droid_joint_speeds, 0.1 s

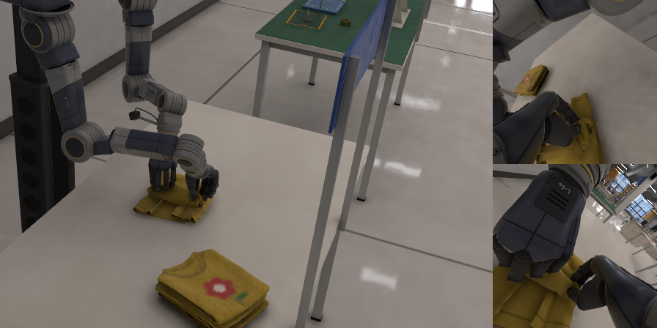R joints 6 26 -11 72 42 -95 -85, 465 -88 46, 0 0 -100, -7 100 0, 1, tips 17 41 123, 22 57 126, 4 56 126, -13 50 122, -28 52 109. L joints -36 9 -4 93 20 -70 -32, 348 -103 47, 0 0 -100, -33 95 1, 0, tips 14 -42 122, 17 -57 125, 4 -56 125, -13 -51 122, -28 -53 109. Torso joints 655. Base. Camera 1102 -1484 1051, -29 82 -50, 91 39 11

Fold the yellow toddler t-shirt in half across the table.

[0.00, -0.01, 0.00, 0.00, 0.00, 0.01, -0.01, 1.00, 0.000, 0.000, 0.000, 0.000, 0.000, 0.000, 0.000, 0.000, 0.000, 0.000, 0.000, 0.000, 0.000, 0.000, 0.000, 0.00, 0.00, 0.00, -0.01, 0.00, 0.01, 0.00, 1.00, 0.000, 0.000, 0.000, 0.000, 0.000, 0.000, 0.000, 0.000, 0.000, 0.000, 0.000, 0.000, 0.000, 0.000, 0.000, 0.000, 0.000, 0.000, 0.00]
